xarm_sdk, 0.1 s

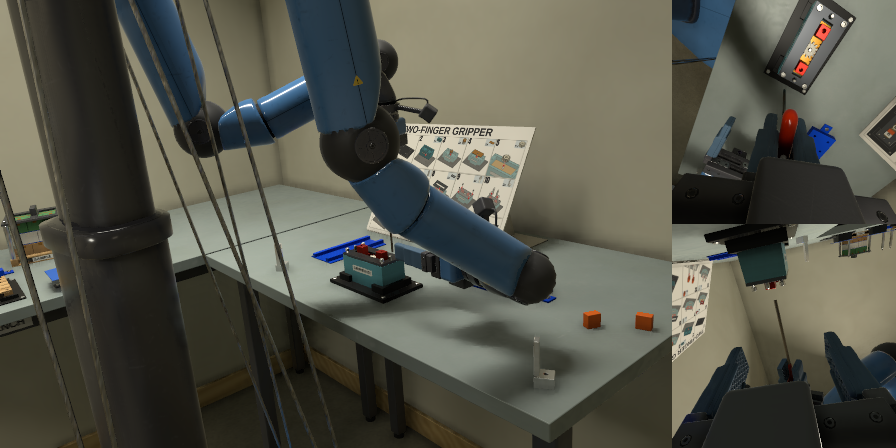R 355 -135 921, 22 98 0, -98 22 0, 80. L 380 -48 1010, 0 -1 -100, 99 15 0, 16. Base. Camera -410 -699 1238, 68 68 -27, 68 -72 -10
right.set_servo_cartesian([355.4, -134.9, 921.2, 57.5, 89.8, 134.7])
right.set_gripper_position(726)
left.set_servo_cartesian([380.5, -47.9, 1010.3, -180.0, 0.4, 98.4])
left.set_gripper_position(141)
base.move(0.0, 0.0, 0.0)

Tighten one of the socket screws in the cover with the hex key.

right.set_servo_cartesian([355.4, -134.9, 921.2, 60.3, 89.9, 137.5])
left.set_servo_cartesian([377.3, -41.2, 1010.0, -179.5, 0.3, 107.4])
left.set_gripper_position(79)
